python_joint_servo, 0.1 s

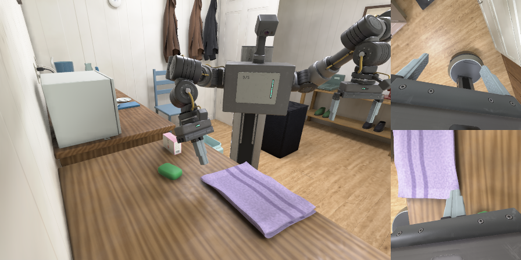R joints 104 19 -100 46 -68 23 -106, 748 -205 905, 30 36 -89, 77 -64 0, 0. L joints 138 28 -127 95 -76 40 149, 526 280 997, 0 0 -100, 0 -100 0, 110. Torso joints 558. Camera 1284 -142 1238, -91 -15 -40, -17 99 1
right.servo_j([1.819, 0.337, -1.753, 0.811, -1.186, 0.410, -1.852])
right.gripper.move(0.000)
left.servo_j([2.411, 0.484, -2.218, 1.665, -1.323, 0.701, 2.596])
left.gripper.move(0.110)
torso.move(0.558)

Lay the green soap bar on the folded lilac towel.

right.servo_j([1.825, 0.389, -1.774, 0.821, -1.191, 0.451, -1.924])
right.gripper.move(0.040)
left.servo_j([2.412, 0.482, -2.217, 1.666, -1.324, 0.701, 2.598])
